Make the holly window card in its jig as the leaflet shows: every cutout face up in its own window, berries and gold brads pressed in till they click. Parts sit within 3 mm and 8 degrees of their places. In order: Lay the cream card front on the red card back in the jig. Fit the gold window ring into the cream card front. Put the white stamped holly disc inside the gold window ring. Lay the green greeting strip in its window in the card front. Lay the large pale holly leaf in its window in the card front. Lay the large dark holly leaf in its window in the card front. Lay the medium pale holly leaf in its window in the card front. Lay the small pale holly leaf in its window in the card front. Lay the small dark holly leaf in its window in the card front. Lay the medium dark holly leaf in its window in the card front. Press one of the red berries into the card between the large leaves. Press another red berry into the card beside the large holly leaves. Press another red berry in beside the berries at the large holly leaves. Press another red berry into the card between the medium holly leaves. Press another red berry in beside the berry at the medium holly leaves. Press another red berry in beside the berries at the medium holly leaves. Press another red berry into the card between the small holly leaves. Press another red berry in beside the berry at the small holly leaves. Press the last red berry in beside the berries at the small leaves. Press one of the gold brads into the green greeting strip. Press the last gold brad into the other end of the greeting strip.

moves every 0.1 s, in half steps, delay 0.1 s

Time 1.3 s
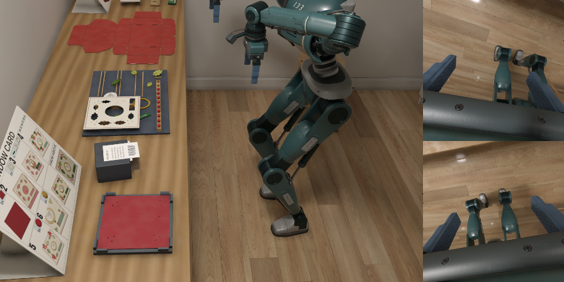C541 R514698671500600499487501599110e528664743 L545708583500600499488501599110e601642535

hold
R500494500 L500494500
R500480500e500482500 L500480500e500482500
R500464500e500464500 L500464500e500464500
R500456500e500454500 L500456500e500456500
R500460500e500458500 L500460500e500458500
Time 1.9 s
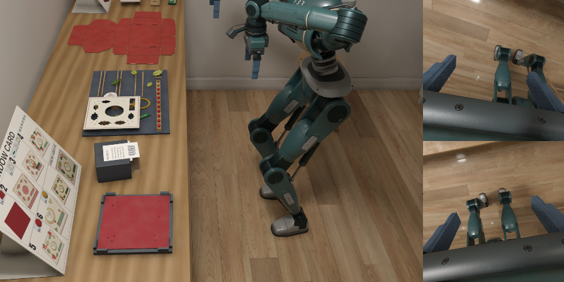C541 R514691671500600499487501599110e528657742 L545701583500600499488501599110e602636535

R500468500e499466502 L500468500e498464499
Le498480499
L500498500
hold
hold
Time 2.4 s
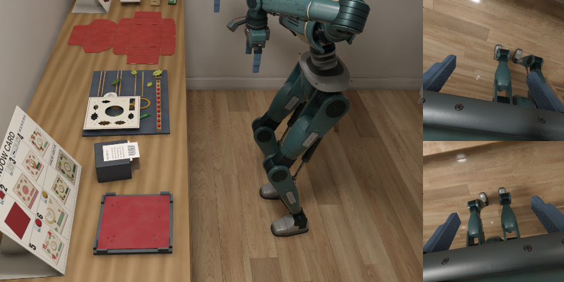C541 R514688671500600499487501599110e528653743 L545697583500600499488501599110e601631535

hold
R500498500
B501502501
B504504503
B507508504
B510511506
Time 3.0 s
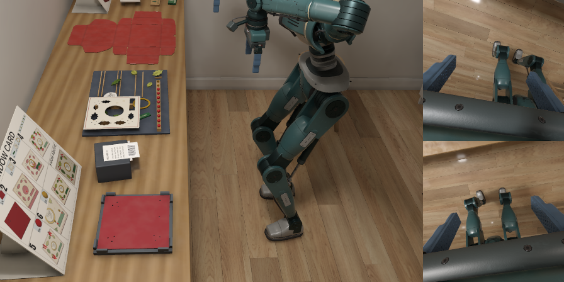C541 R513687669500600499487501599110e527653741 L544697582500600499487501599110e601631534

B513514508
B516517510
B519520512
B521523514
B523526515
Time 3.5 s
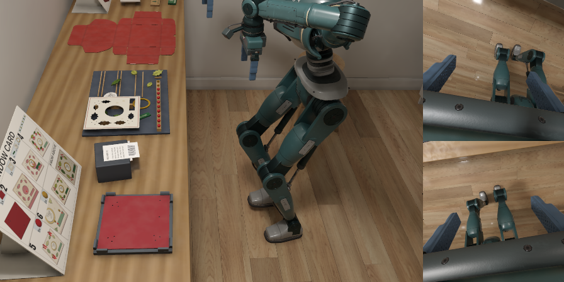C541 R506687656500600499483501599110e518653730 L540697569500600499484501599110e599631525

B525528516
B528531518
B529532519
B531535520
B533536521
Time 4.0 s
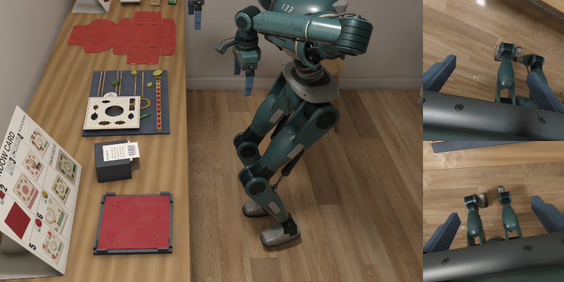C541 R494687631500600499477501597110e503653706 L534697547500600499477501597110e596631507

B534537521
B534538522
B535540523
B536541524
B537541523
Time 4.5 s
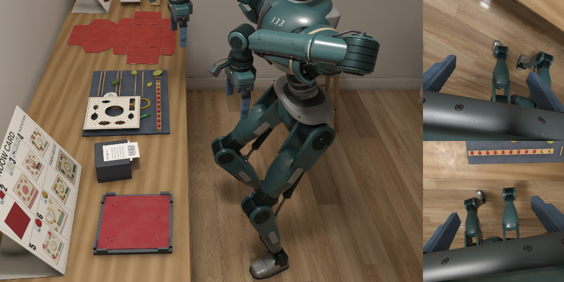C541 R482687598500600499469501595110e484653674 L528697517500600499469501595110e593631483

B537541524
B536541524
B535540523
B535539522
B535539522
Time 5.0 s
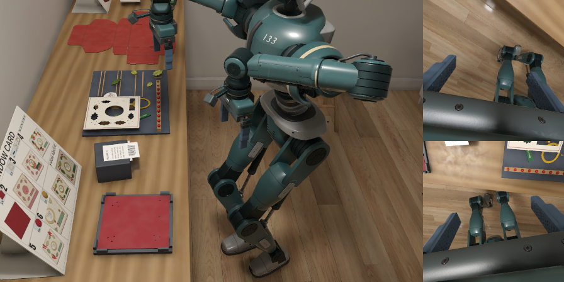C541 R472687561500600499461501592110e467653638 L525697485500600499461501592110e593631457

B534538522
B532536521
B531534520
B529532519
R500500500 B527530518
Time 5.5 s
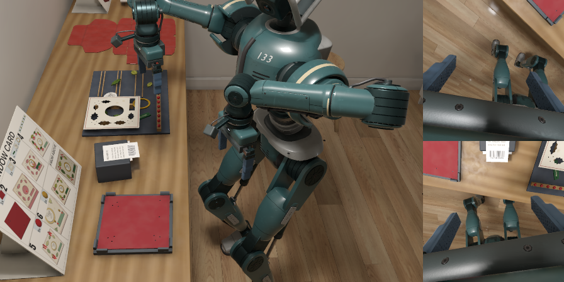C541 R465687526500600499453501588110e453653597 L524697454500600499453501588110e595631429

B525528516
B523525514
B521522513
B518520512
B516517510
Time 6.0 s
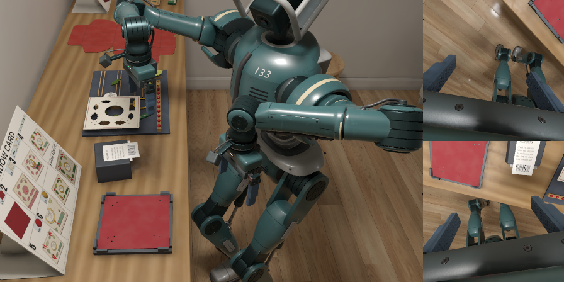C541 R462687505500600499449501586110e447653578 L525697436500600499449501586110e596631416

B513514508
B510511506
B507508504
B504504503
hold
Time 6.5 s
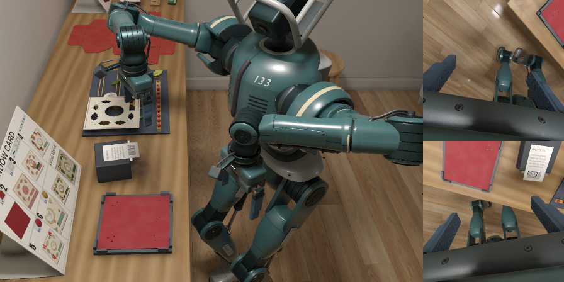C541 R461687494500600500446501584110e444653565 L526697427500600499447501585110e598631408

hold
hold
hold
hold
R501498503500500500480
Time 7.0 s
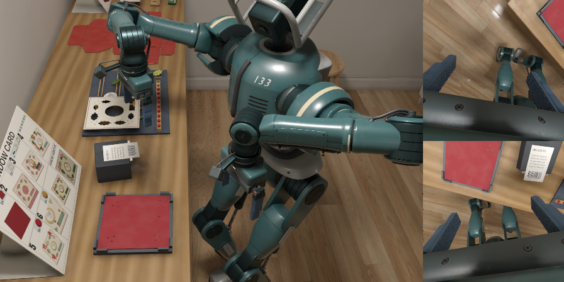C541 R461687494500600499446501584110e444653565 L526697427500600499447501585110e598631408

R499496509500502500500e504486512
R497494525500504500500e506476533
R494496547500508500500e507474556
R492508579500514500500e509488589
R488526609500520500500e512512613
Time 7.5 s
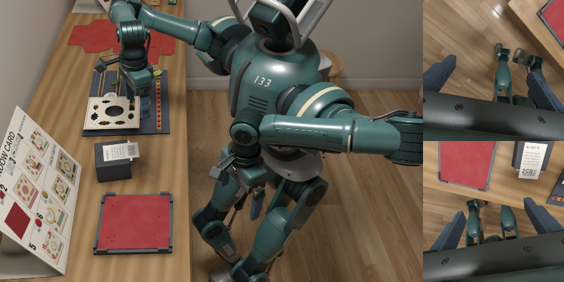C541 R460686501500600499450501587090e445649571 L526697427500600499447501585110e598631408

R486544629501522498500e520538633
R484556640501524498500e536552646
R483562644501526498500
R485562642501526498500
R486556636501524498500
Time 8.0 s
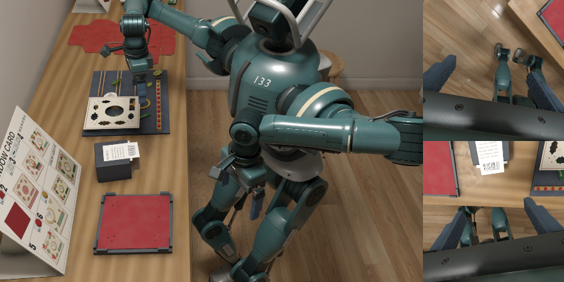C541 R456699537500600499470501595090e453659607 L526697427500600499447501585110e598631408

R486548629502522501500
R488536606502518501500
R491524576503514499500
R493514546503508499500
R497506522502504501500
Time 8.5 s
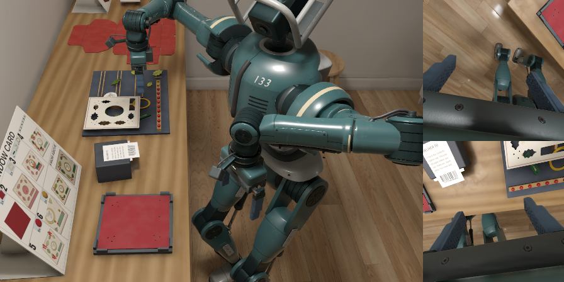C541 R453709564500600500487500599090e476671633 L526697427500600499447501585110e598631408

hold
hold
hold
hold
R499502502
R495512504
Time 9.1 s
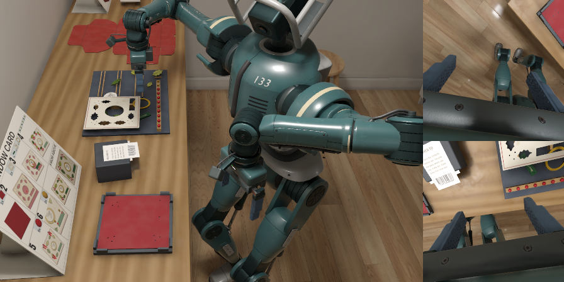C541 R453710566500600500488500599090e479672635 L526697427500600499447501585110e598631408

R485526507
R465548515
R443568526500502500500
R420584539
R403594550500502500500
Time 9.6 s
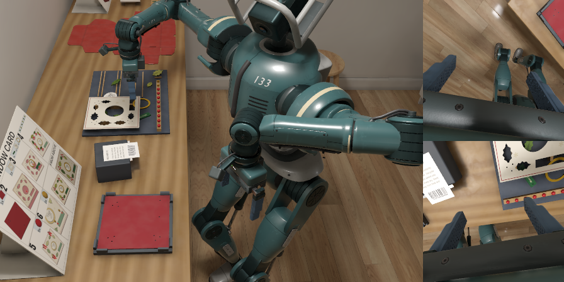C541 R444722570500600500489500599090e480673636 L526697427500600499447501585110e598631408

R404598548499502502500
R416598541499502502500
R441592530
R464586517501502503500
R484576506
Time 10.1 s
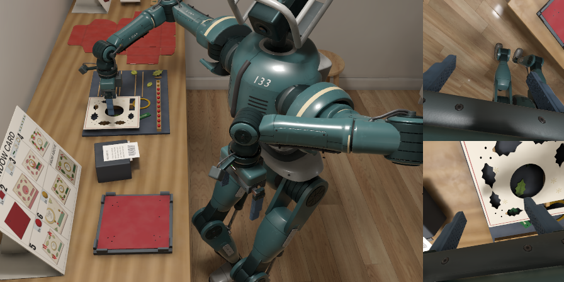C541 R423747581501600500490500599090e475673633 L526697427500600499447501585110e598631408

R494564501
R500552500
R500540500
R501530498
R500518500
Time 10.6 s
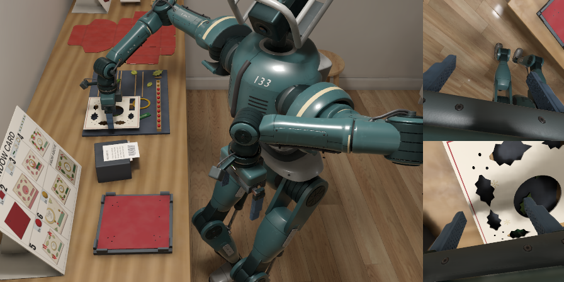C541 R422763581500600500490500600090e470675629 L526697427500600499447501585110e598631408

R500510500
hold
R500502500
hold
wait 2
R502500497500498500500
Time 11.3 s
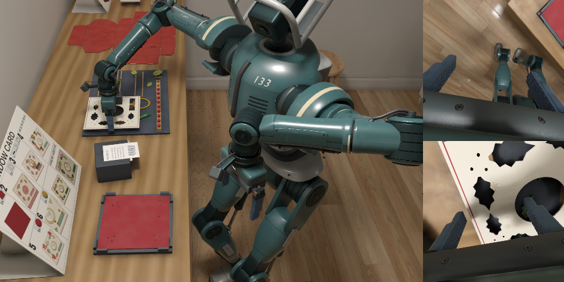C541 R422764581500600500490500600090e470675629 L526697427500600499447501585110e598631408

R505502496
hold
hold
hold
R500500500500500500460
R500500500500500500460
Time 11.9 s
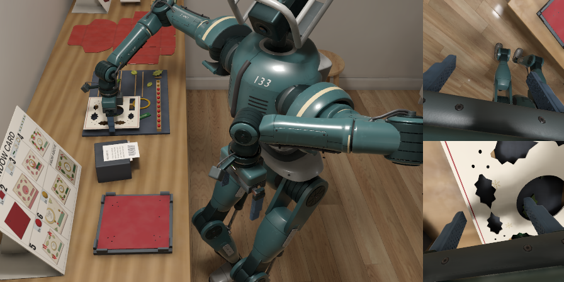C541 R423765581500600500489500599090e470675629 L526697427500600499447501585110e598631408

R500500500500500500460
R500500500500500500460
R500500500500500500490
R500500500500500500490
R500494500500500500490
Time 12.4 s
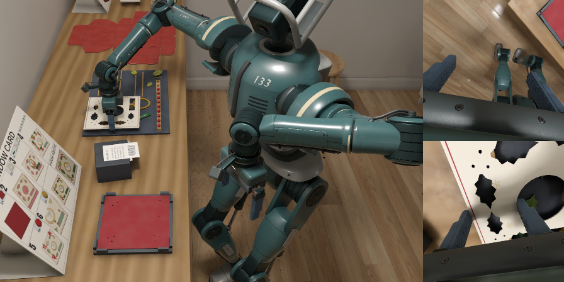C541 R423765581500600500489500599070e470675629 L526697427500600499447501585110e598631408

R500486500
R500466500
R501436498
R508418491
R521418480
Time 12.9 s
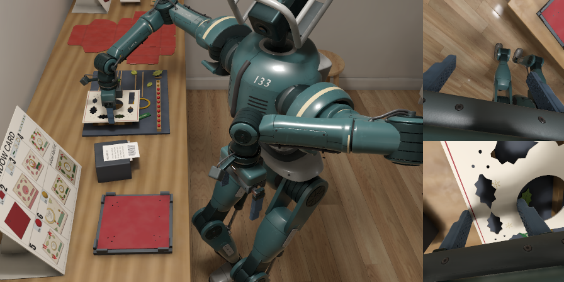C541 R423755580500600500490500599070e473674631 L526697427500600499447501585110e598631408

R540438462
R559466443
R571488425501500498500
R578498411
R579500404e450500463
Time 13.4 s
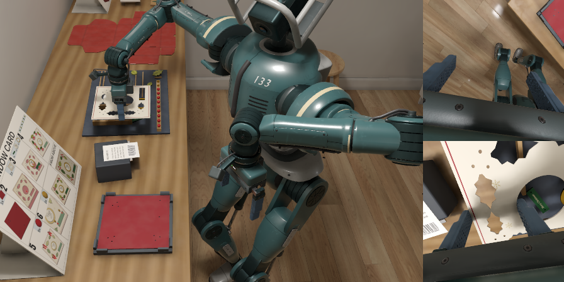C541 R437743566500600500490500599070e474673631 L526697427500600499447501585110e598631408

R575500401500502500500e441496448 Le500494500
R570500398e430498432
R563500398e425498415
R558500392e425502397
R550498391500502500500e430502386
